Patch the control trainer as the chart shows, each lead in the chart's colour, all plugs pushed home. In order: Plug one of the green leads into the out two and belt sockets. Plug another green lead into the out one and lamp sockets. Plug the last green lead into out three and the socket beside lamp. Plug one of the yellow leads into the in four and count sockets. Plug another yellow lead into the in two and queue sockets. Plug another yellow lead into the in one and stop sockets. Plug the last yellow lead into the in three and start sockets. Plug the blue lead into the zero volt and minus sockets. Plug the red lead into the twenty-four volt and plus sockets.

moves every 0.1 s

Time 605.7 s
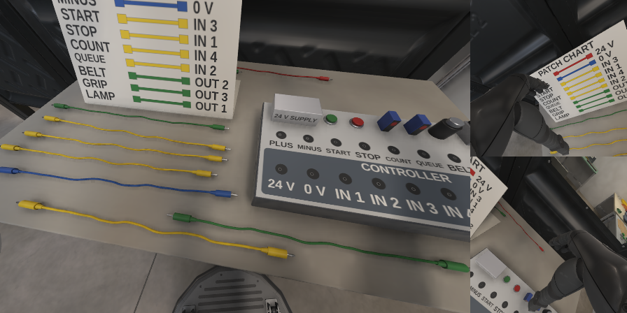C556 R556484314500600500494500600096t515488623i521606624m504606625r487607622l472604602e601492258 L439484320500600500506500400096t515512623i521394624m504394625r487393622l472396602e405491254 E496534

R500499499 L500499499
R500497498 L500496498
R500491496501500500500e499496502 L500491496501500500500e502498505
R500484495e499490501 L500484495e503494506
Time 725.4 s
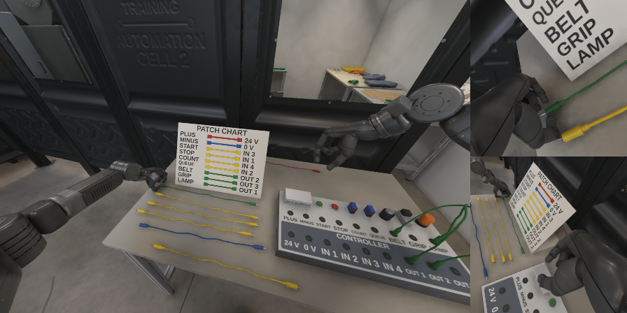C537 R563570336472594481447502585012t515527624i515566625m506544574r490541566l479539560e630552265 L408646380500600500477500403012t517472606i517434608m506456574r490460566l479460559e387580282 E500534

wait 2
L500500499
hold
L500501499
hold
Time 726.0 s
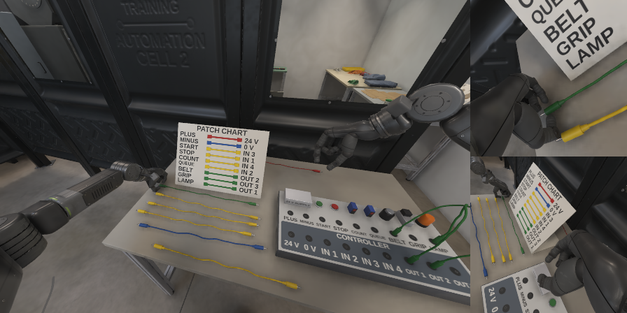C537 R563570336472594481447502585012t515527624i515566625m506544574r490541566l479539560e630552265 L408646380500600500477500403012t517472606i517434608m506456574r490460566l479460559e387580282 E500534

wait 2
Lt500497500i500503500
Lt500495500i500505500
hold
Li501505500
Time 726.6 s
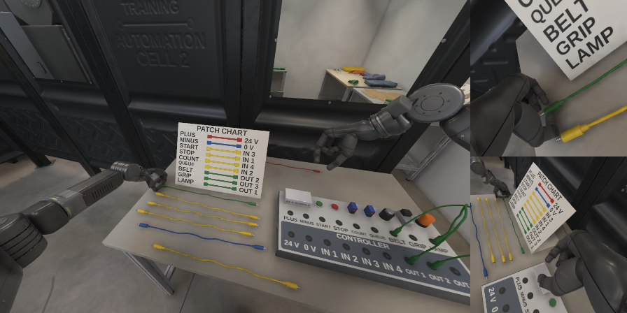C537 R563570336472594481447502585012t515527624i515566625m506544574r490541566l479539560e630552265 L408646380500600500477500403006t517468606i518437608m506456574r490460566l479460559e387580282 E500534

Li501505500
Lt500499500i501505500
Lt500498500i500505500
Lt500497500i500505500
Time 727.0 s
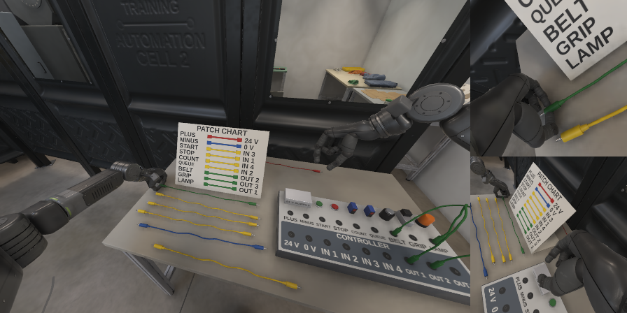C537 R563570336472594481447502585012t515527624i515566625m506544574r490541566l479539560e630552265 L408646380500600500477500403003t517467607i519442608m506456574r490460566l479460559e387580282 E500534

Lt500500499i500501499
L500500499t501498498i501503497m500500498r500500498l500500498
Li501503497m500500497r500500497
L500500499t501496498i501504498l500500497
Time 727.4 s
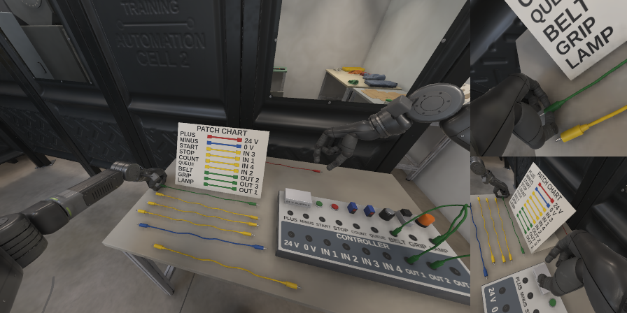C537 R563570336472594480447502585012t515527624i515566625m506544574r490541566l479539560e630552265 L408647380500600500477500403001t518466606i519444607m506456572r490460565l479460558e387580282 E500534

L500500499m500500497r500500497
L500501499t500497499m500500497r500500497l501500498
Lm500500497l501499498
L500501499m500500497r500500497l500499498
hold
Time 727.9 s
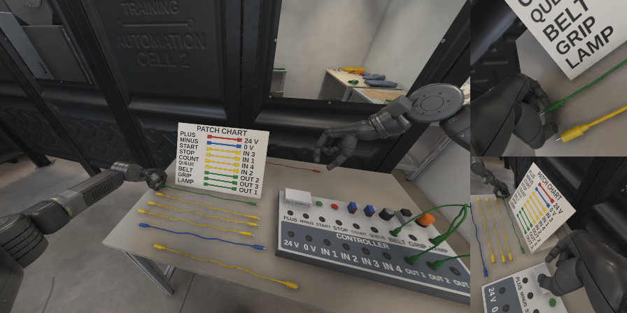C537 R563570336472594481447502585012t515527624i515566625m506544574r490541566l479539560e630552265 L408647380500600501477501403001t518466606i519444608m507456567r491460560l479459554e387581282 E500534

Lm500500497r499499498l500500498
hold
hold
R500499499500502500500t500497500i500503500 L500498499t500493497i501507496r500499499
R500499499499503499500 L500495499t501488494i502512493l500499500
